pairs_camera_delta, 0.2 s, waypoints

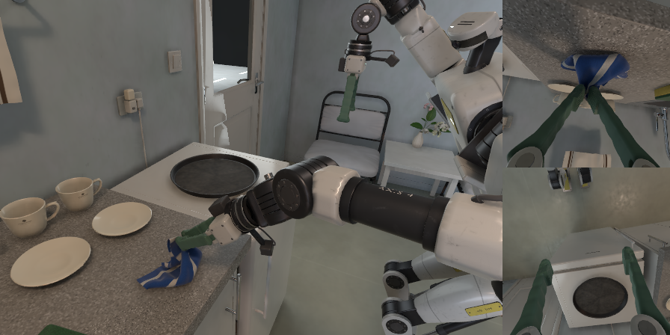R 287 -166 874, -4 89 45, -41 39 -82, 124. L -141 157 631, -76 41 50, -34 41 -85, 7. Camera 1412, 4 -89 -45

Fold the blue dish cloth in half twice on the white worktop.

R: position x=+0 y=+0 z=+0 | L: position x=-3 y=+13 z=+8 rotation rx=+0.1 ry=+0.0 rz=+0.1 grip=+1
